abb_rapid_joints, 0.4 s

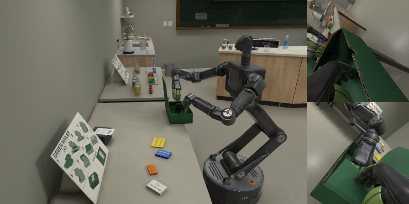R joints 56 38 -44 92 93 -79 -49, 494 -123 911, 9 12 -99, 2 99 13, 64, tips 15 6 124, 21 84 126, 4 87 126, -12 88 122, -28 90 109. L joints 53 28 -59 94 71 -61 -47, 503 18 816, 32 -5 -95, 5 100 -3, 90, tips 12 7 124, 20 -98 126, 4 -98 125, -13 -99 122, -27 -97 106. Torso joints 361. Base. Camera 894 1637 1610, -11 -92 -38, -99 12 -1
T_ROB_R: MoveAbsJ [56.3,38.3,-43.8,92.3,93.3,-79.2,-48.9], vmax, fine, tool0;
T_ROB_R: g_MoveTo 64.4;
T_ROB_R: Set_thumb [14.9,6.3,124.3];
T_ROB_R: Set_index [21.2,84.0,125.9];
T_ROB_R: Set_middle [3.9,87.3,125.6];
T_ROB_R: Set_ring [-12.3,88.1,121.9];
T_ROB_R: Set_little [-27.5,90.3,108.8];
T_ROB_L: MoveAbsJ [52.9,28.3,-59.4,94.0,71.1,-60.6,-47.4], vmax, fine, tool0;
T_ROB_L: g_MoveTo 90.0;
T_ROB_L: Set_thumb [12.3,7.1,123.7];
T_ROB_L: Set_index [19.6,-97.8,125.6];
T_ROB_L: Set_middle [4.2,-97.9,124.9];
T_ROB_L: Set_ring [-12.6,-98.8,121.6];
T_ROB_L: Set_little [-27.2,-97.2,106.0];
Set_torso [361.4];
Set_base [0.0,0.0,0.0];

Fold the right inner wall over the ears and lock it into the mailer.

T_ROB_R: MoveAbsJ [52.9,37.2,-49.6,96.7,77.2,-71.1,-48.5], vmax, fine, tool0;
T_ROB_R: g_MoveTo 66.9;
T_ROB_R: Set_thumb [15.0,6.3,124.3];
T_ROB_R: Set_index [21.3,89.2,124.8];
T_ROB_R: Set_middle [3.9,87.6,125.7];
T_ROB_R: Set_ring [-12.3,88.2,121.9];
T_ROB_R: Set_little [-27.6,89.5,109.0];
T_ROB_L: MoveAbsJ [52.1,28.1,-59.8,92.6,71.4,-60.0,-48.8], vmax, fine, tool0;
T_ROB_L: g_MoveTo 75.0;
T_ROB_L: Set_thumb [15.3,3.8,124.8];
T_ROB_L: Set_index [21.3,-97.0,125.9];
T_ROB_L: Set_middle [4.2,-98.1,124.9];
T_ROB_L: Set_ring [-12.6,-99.0,121.6];
T_ROB_L: Set_little [-27.5,-98.5,105.2];
Set_base [0.1,0.0,0.0];
